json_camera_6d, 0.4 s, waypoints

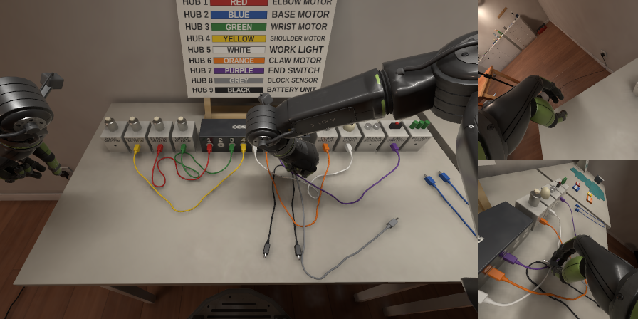R 147 22 606, -1 52 85, 100 -4 4, 5, tips 15 36 124, 25 57 125, 5 57 125, -10 43 56, -22 42 51. L -427 24 496, 1 59 81, 100 1 -1, 23, tips 15 -28 124, 23 -65 125, 6 -66 125, -10 -40 66, -22 -40 59. Base. Head 0 52. Camera 551, 0 -62 -79
{"right": {"position": [0.147, 0.022, 0.606], "rotation": [-0.057, -0.851, 0.522, 0.998, -0.044, 0.037], "gripper": 0.005, "thumb": [0.015, 0.036, 0.124], "index": [0.025, 0.057, 0.125], "middle": [0.005, 0.057, 0.125], "ring": [-0.010, 0.043, 0.056], "little": [-0.022, 0.042, 0.051]}, "left": {"position": [-0.427, 0.024, 0.496], "rotation": [0.011, -0.806, 0.591, 1.000, 0.006, -0.010], "gripper": 0.023, "thumb": [0.015, -0.028, 0.124], "index": [0.023, -0.065, 0.125], "middle": [0.006, -0.066, 0.125], "ring": [-0.010, -0.040, 0.066], "little": [-0.022, -0.040, 0.059]}, "base": [0.000, 0.000, 0.000], "head": [0.000, 0.906]}

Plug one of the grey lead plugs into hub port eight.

{"right": {"position": [0.147, -0.001, 0.639], "rotation": [0.098, -0.814, 0.572, 0.995, 0.076, -0.061], "gripper": 0.000, "thumb": [0.019, 0.063, 0.113], "index": [0.021, 0.043, 0.119], "middle": [0.005, 0.044, 0.119], "ring": [-0.010, 0.044, 0.055], "little": [-0.021, 0.041, 0.051]}, "left": {"position": [-0.426, 0.024, 0.496], "rotation": [0.007, -0.805, 0.593, 1.000, 0.004, -0.007], "gripper": 0.023, "thumb": [0.016, -0.027, 0.124], "index": [0.024, -0.066, 0.125], "middle": [0.006, -0.065, 0.125], "ring": [-0.010, -0.040, 0.066], "little": [-0.021, -0.040, 0.059]}, "base": [0.000, 0.000, 0.001], "head": [-0.001, 0.906]}
